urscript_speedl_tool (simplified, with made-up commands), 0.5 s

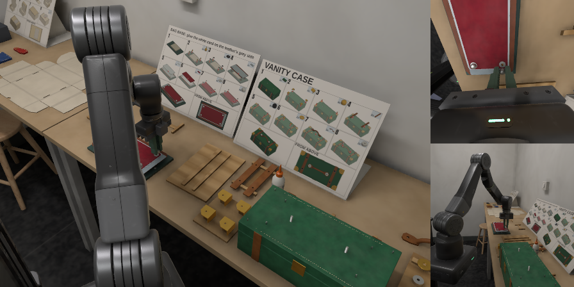R -188 777 915, 0 100 0, 58 0 81, 12. Base. Camera 834, 0 64 77, 100 0 0

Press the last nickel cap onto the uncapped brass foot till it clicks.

speedl(in_tool([0.016, 0.001, 0.013, 0.00, 0.00, 0.00]), a=5)
rq_move(254)
set_base([0.000, 0.000, 0.000])
